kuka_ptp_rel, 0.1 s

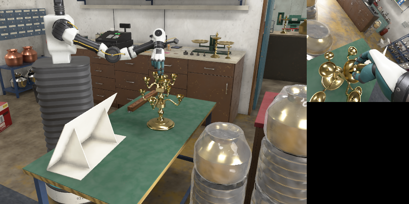R joints 59 12 52 -33 -111 84, 563 -444 340, 0 0 -100, -29 -96 0, 22, tips 15 27 124, 24 64 125, 6 64 125, -10 43 56, -22 42 50. Torso joints 395. Base. Camera 199 -1879 740, 20 91 -37, 98 -22 -1

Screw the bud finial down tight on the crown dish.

PTP_REL {A1 0.03, A2 0.03, A3 0.03, A4 0.14, A5 -0.20, A6 0.13}
GRIP(7.1)
